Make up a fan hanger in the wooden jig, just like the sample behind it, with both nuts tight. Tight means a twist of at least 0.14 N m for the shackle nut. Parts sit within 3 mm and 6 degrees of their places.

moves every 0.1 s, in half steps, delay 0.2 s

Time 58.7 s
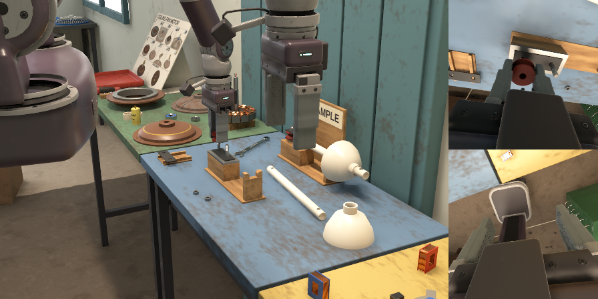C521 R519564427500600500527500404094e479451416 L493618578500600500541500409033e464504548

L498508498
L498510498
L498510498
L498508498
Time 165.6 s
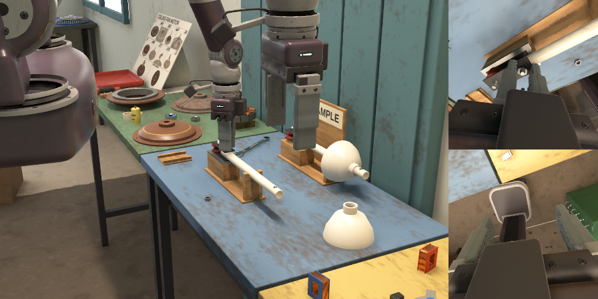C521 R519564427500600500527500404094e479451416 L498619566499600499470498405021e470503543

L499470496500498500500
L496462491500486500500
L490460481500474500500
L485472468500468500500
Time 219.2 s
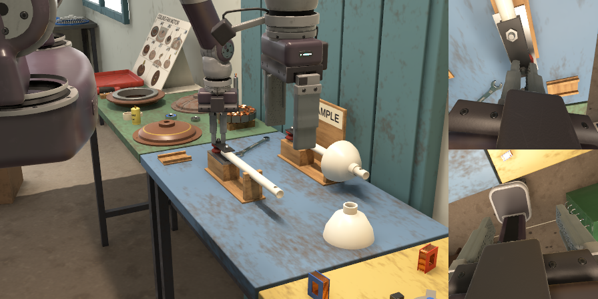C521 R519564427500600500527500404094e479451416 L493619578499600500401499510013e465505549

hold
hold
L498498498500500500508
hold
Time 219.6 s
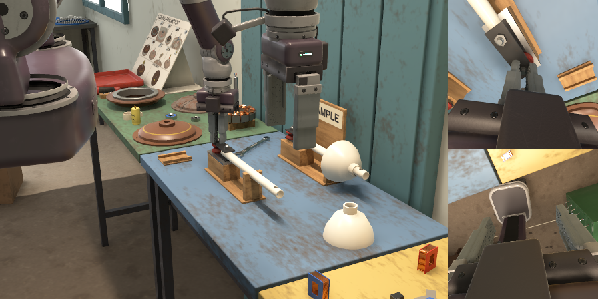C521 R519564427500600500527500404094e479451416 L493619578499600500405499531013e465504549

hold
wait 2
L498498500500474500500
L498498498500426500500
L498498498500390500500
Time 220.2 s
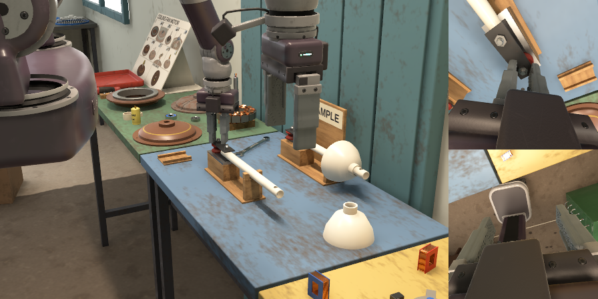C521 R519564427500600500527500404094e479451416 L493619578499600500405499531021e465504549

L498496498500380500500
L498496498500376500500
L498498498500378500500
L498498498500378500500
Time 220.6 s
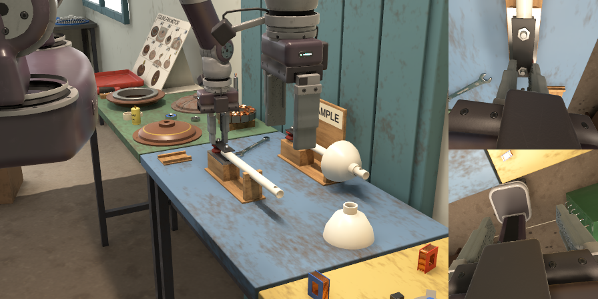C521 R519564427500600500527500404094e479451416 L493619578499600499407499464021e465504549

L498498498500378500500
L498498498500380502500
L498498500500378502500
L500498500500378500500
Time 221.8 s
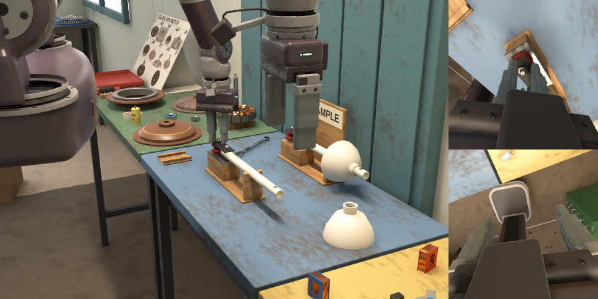C521 R519564427500600500527500404094e479451416 L493619578500600499595499468021e465504550

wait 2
L498496498500500500497
hold
L498498500500500500497
hold
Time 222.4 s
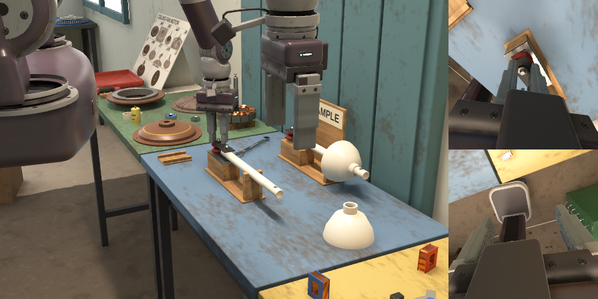C521 R519564427500600500527500404094e479451416 L493619578500600499595499469018e465504550

L498498498502500500497
hold
L498498498500500498497
hold
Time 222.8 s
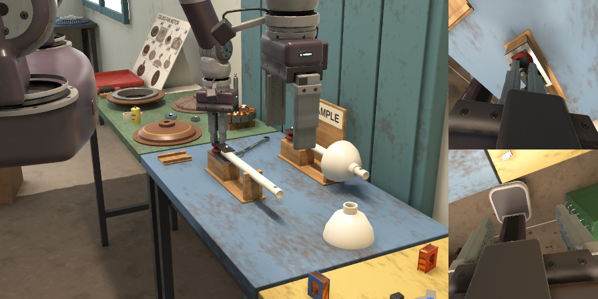C521 R519564427500600500527500404094e479451416 L493619578500600499595499469013e465504549

L498498498500500500497
hold
hold
hold
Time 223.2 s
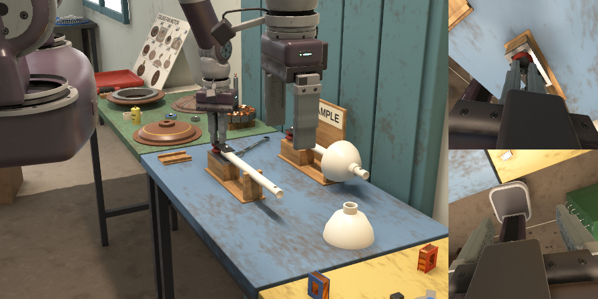C521 R519564427500600500527500404094e479451416 L493619578501600500595499469013e465504549

hold
L498498498500518500500
L498498498500550500500
L498498498500572500500
L498498498500580500500
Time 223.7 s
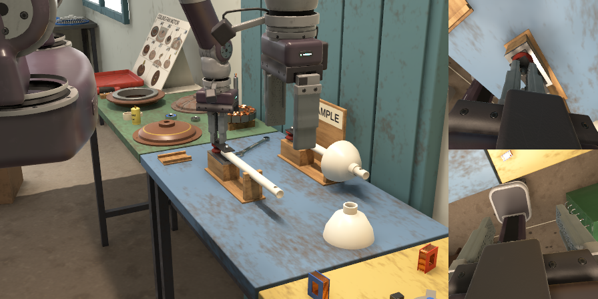C521 R519564427500600500527500404094e479451416 L493619578500600500593500464013e465504549

L498498498500582500500
L498498498500580500500
L498498498500582500500
L498498498500582500500
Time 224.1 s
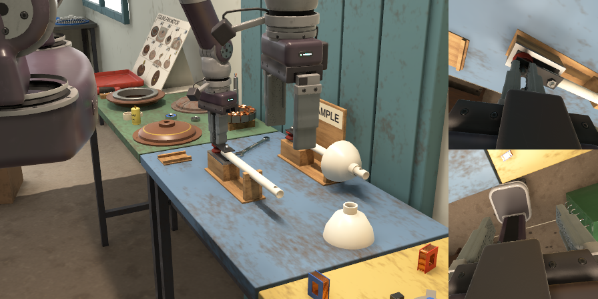C521 R519564427500600500527500404094e479451416 L493619578500600500560500420013e465504549

L498498498500580500500
L498498498500580500500
L498498498500582500500
L498498498500582500500
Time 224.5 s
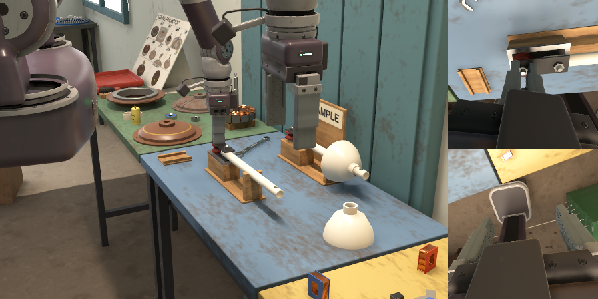C521 R519564427500600500527500404094e479451416 L493619578500600499504499400013e465504549

L498498498500580500500
L498498498500580500500
L498498498500580500500
L498498498500580500500
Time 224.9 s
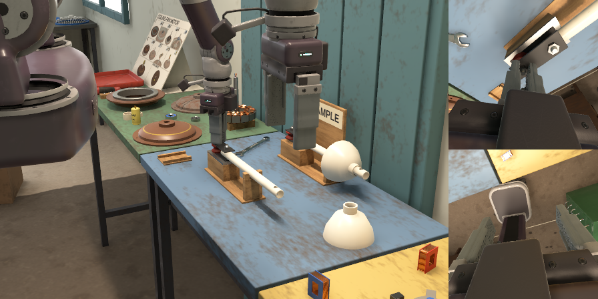C521 R519564427500600500527500404094e479451416 L493619578499600500447499415013e465505549

L498498498500582500500
L498498498500582500500
L498498498500582500500
L498498498498580500500
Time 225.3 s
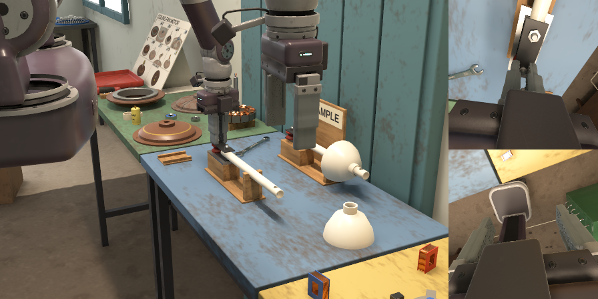C521 R519564427500600500527500404094e479451416 L493619578499600500409499459013e465504549

L498498498498580500500
L498498500500564498500
L498498500500532498506
L498498498500510500500
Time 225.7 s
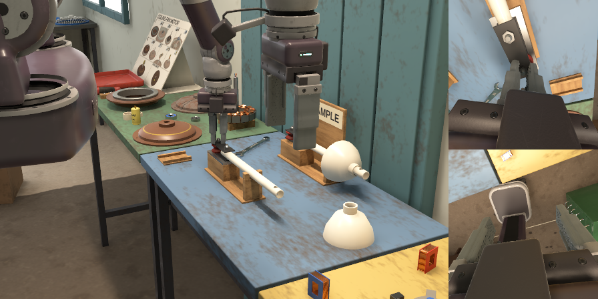C521 R519564427500600500527500404094e479451416 L493619578499600500402499517014e465505549

hold
hold
hold
hold
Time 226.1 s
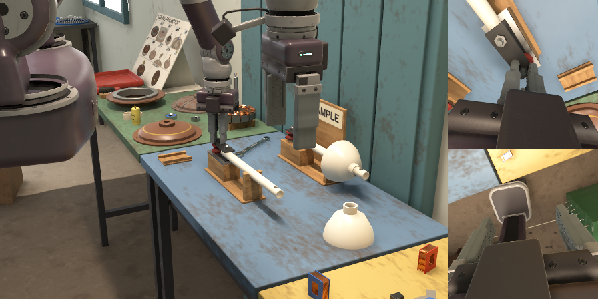C521 R519564427500600500527500404094e479451416 L493619578499600500405499532014e465504549

L498498498500500500514
L498498498500500500507
hold
hold
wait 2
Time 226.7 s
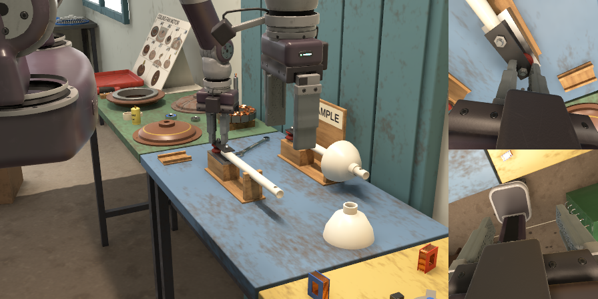C521 R519564427500600500527500404094e479451416 L493619578499600500405499532021e465504549

L498496498500474500500
L498496500500426500500
L498498500500390500500
L498498498500378500500
L498498498500378500500
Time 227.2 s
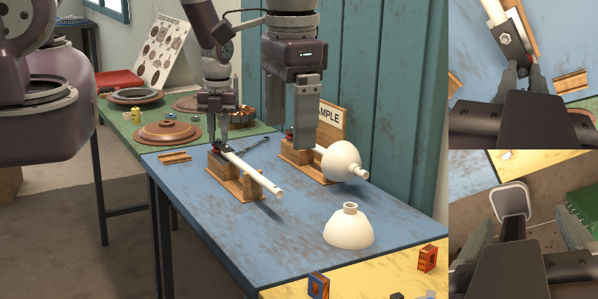C521 R519564427500600500527500404094e479451416 L493619578499600500400499508021e465504549

L498498498500378500500
L498498498500378500500
L500498498500380502500
L500498498500378502500
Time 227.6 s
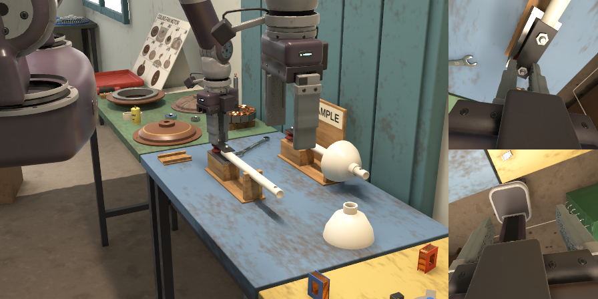C521 R519564427500600500527500404094e479451416 L493619578500600499432499427021e465504550

L498498498500378500500
L498496498500378500500
L498496500500378500500
L498498498500378500500
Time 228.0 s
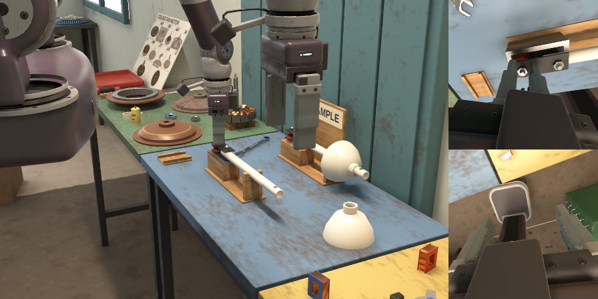C521 R519564427500600500527500404094e479451416 L493619578500600499503499400021e465505550

L497498497500380500500
L498498498500404500500
L498498498500452500500
hold
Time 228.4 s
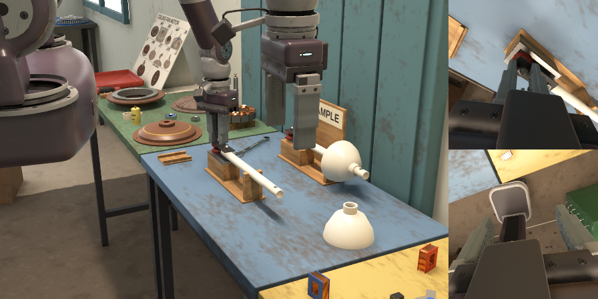C521 R519564427500600500527500404094e479451416 L493619578501600499586499449021e465504550

L498498500
hold
hold
hold
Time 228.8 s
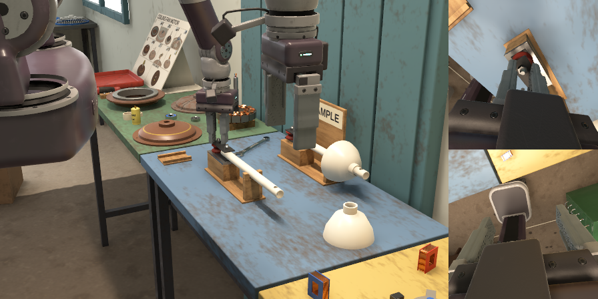C521 R519564427500600500527500404094e479451416 L493619578501600499595499468021e465504550

L500498498500500500497
L500498498500500500497
L498498498500500500497
L498496498500500500497
L498496498500500500497
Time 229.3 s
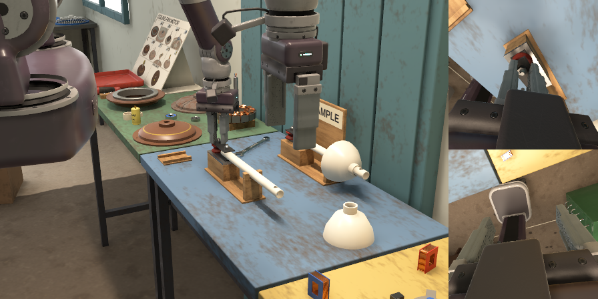C521 R519564427500600500527500404094e479451416 L493619578501600499595499468018e465504550

L498498498502500500497
hold
L498498498500500500497
L498498498498500500497
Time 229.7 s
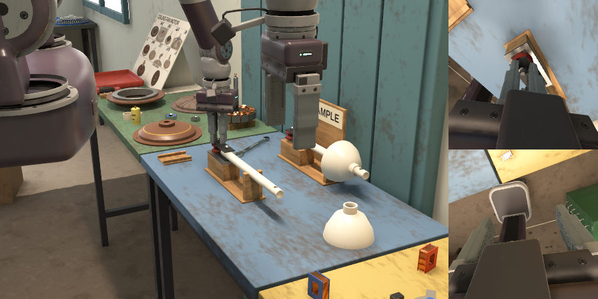C521 R519564427500600500527500404094e479451416 L493619578500600500595500468015e465504549

L498498498500500498497
L498498498500500498497
L498498498500500500497
L498498498500500500497
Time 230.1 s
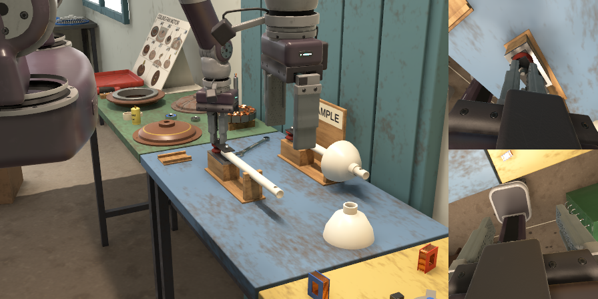C521 R519564427500600500527500404094e479451416 L493619578501600500595499468014e465504550

L498498498500500500497
L498498498500500500497
L498498498500506500497
L498498498500534500497
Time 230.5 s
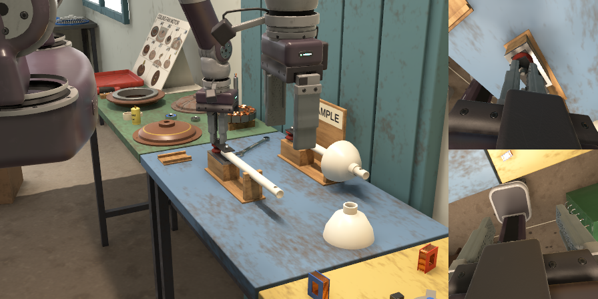C521 R519564427500600500527500404094e479451416 L493619578501600500595499468014e465504550

L500498498500564500500
L500498498500578500500
L500498498500580500500
L498496498500580498497
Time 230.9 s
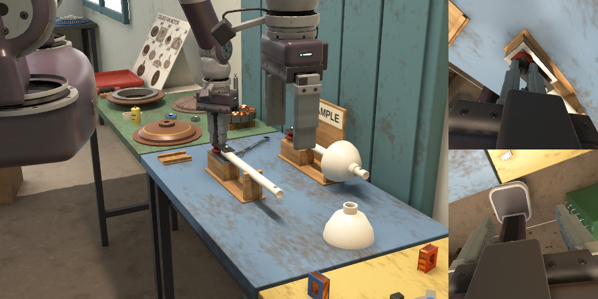C521 R519564427500600500527500404094e479451416 L493619578500600499585499447015e465504550

L498496498500580498497
L498496498500580500500
L498498498500472500500
hold
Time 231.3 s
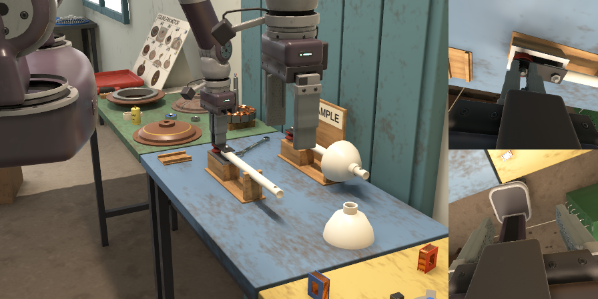C521 R519564427500600500527500404094e479451416 L493619578501600499541499409014e465504550

L498498498500468500500
L498498498500500500497
L498498498500500500497
L498498498500500500508
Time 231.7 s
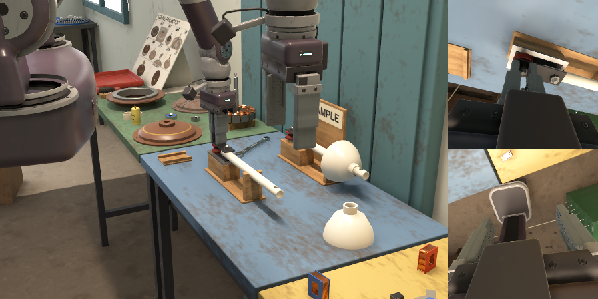C521 R519564427500600500527500404094e479451416 L493619578501600499552499415013e465504550

hold
hold
hold
hold
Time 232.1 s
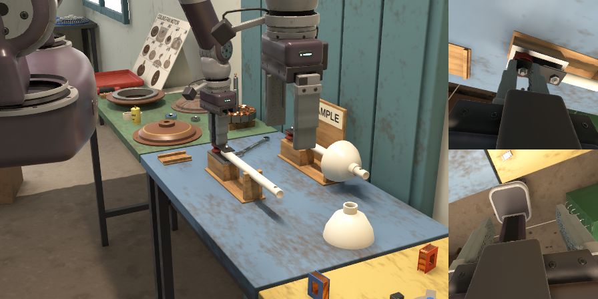C521 R519564427500600500527500404094e479451416 L493619578500600499553499415021e465504550

L498498500500474500500
L498498500500430500500
L498496498500398500500
L498496498500390500500
L498498498500386500500
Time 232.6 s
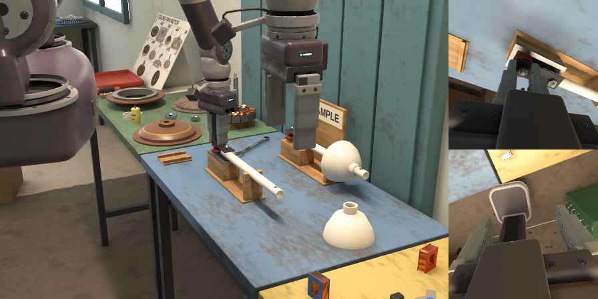C521 R519564427500600500527500404094e479451416 L493619578500600499571499429021e465505550

L498498498500410500500
L500498498500454500500
hold
L498498498
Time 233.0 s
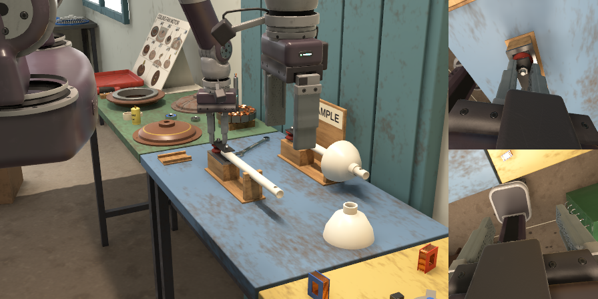C521 R519564427500600500527500404094e479451416 L493619578501600500600499498021e465504550

hold
hold
hold
L498498498502500500497
L498498498502500500497
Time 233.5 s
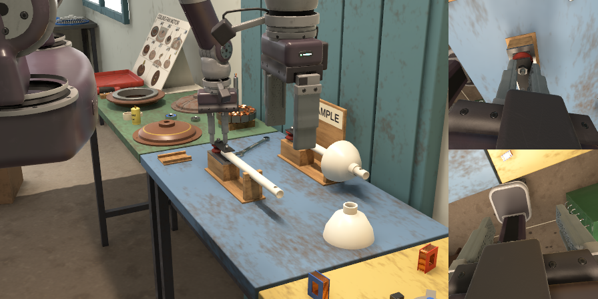C521 R519564427500600500527500404094e479451416 L493619578501600500600499503021e465504550

L498498498500500500497
hold
L498496500500500500497
hold
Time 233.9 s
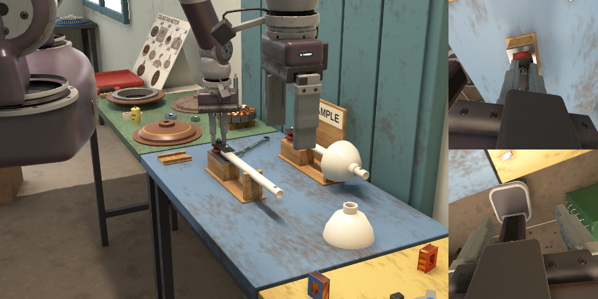C521 R519564427500600500527500404094e479451416 L493619578500600500600500503015e465504549

L498496500500500498497
hold
L498496500500500500497
L498498498500500500497
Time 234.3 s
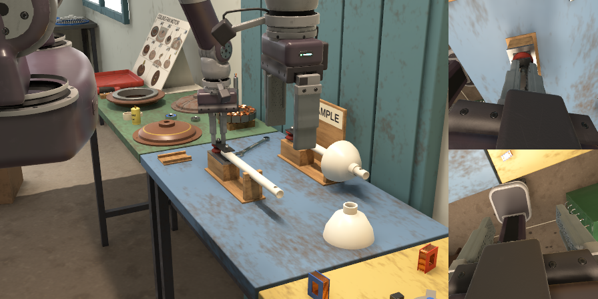C521 R519564427500600500527500404094e479451416 L493619578501600500600499503013e465504549

L498498498500500500497
hold
hold
hold
hold
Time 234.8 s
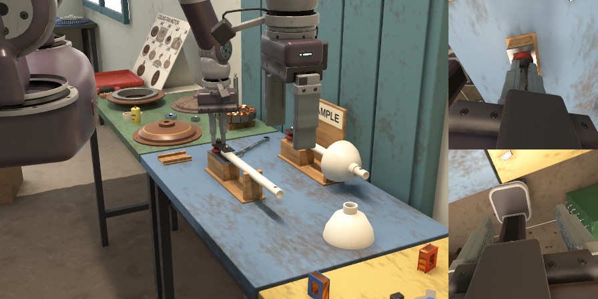C521 R519564427500600500527500404094e479451416 L493619578501600500600499503013e465504550

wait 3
L498496500502506500500
L498496500502514500500
L498498498500520500500
L498498498500524500500
L498498498500524500500
L498498498500522500500
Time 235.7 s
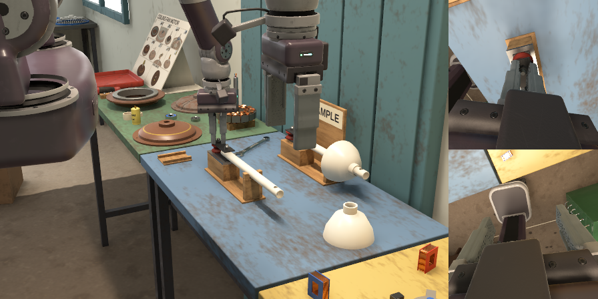C521 R519564427500600500527500404094e479451416 L493619578500600500600500495013e465504549

L498498498500522500500
L498498498500496500500
hold
hold
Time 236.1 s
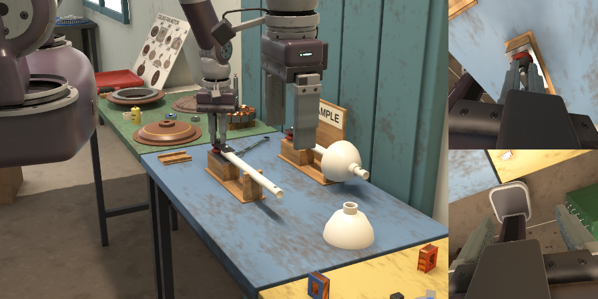C521 R519564427500600500527500404094e479451416 L493619578500600500598500479014e465504549

hold
hold
L498498498500500500515
L498498498500500500507
hold
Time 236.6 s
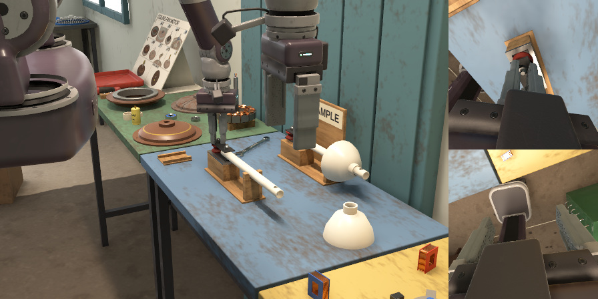C521 R519564427500600500527500404094e479451416 L493619578500600500599500484014e465504549

hold
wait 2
L498498500500476500500
L498498500500432500500
L498498500500400500500
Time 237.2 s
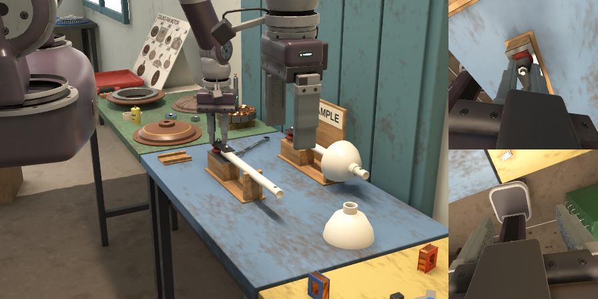C521 R519564427500600500527500404094e479451416 L493619578500600500599500484021e465504549

L498496498500392500500
L498496498502392500500
L498498498502388500500
L498498498500414500500
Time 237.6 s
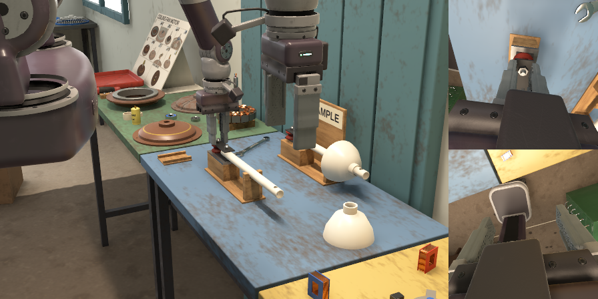C521 R519564427500600500527500404094e479451416 L493619578500600500589500545021e465504550

L500498500500456500500
hold
L498498498
hold
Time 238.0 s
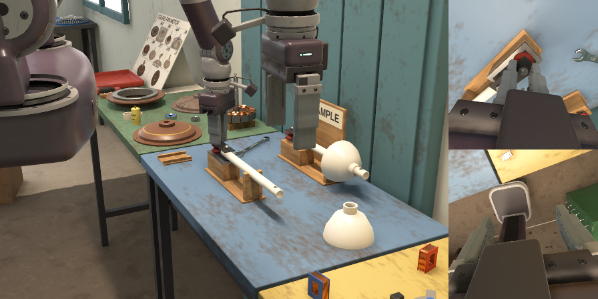C521 R519564427500600500527500404094e479451416 L493619578500600500549500587021e465504549

hold
hold
L498498498500500498492
hold
L498498500500500500495
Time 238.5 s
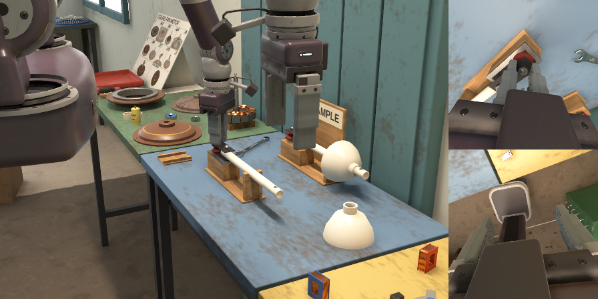C521 R519564427500600500527500404094e479451416 L493619578500600500549500587018e465504549

hold
L498498500500500500495
hold
hold
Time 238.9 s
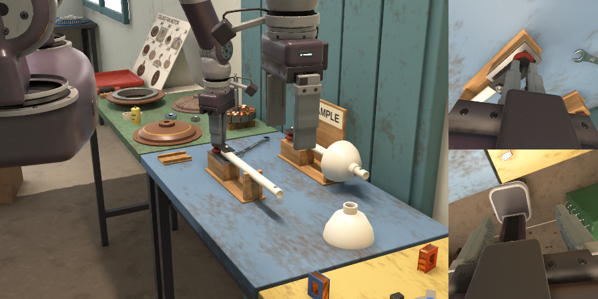C521 R519564427500600500527500404094e479451416 L493619578500600500548500587013e465504549

hold
L498498498
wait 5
L498498498500504500500
L498498498500514500500
L498498498500522500500
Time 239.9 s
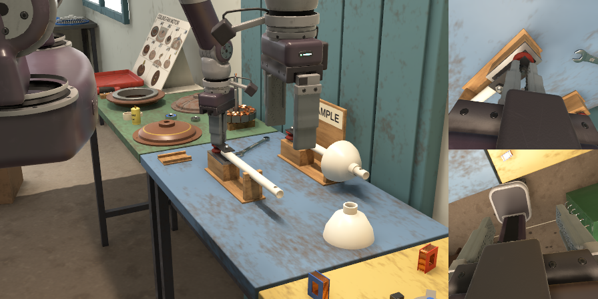C521 R519564427500600500527500404094e479451416 L493619578500600500548500587013e465504549

L498498498500524500500
L498498498500522500500
L498498498500522500500
L498498498500520500500
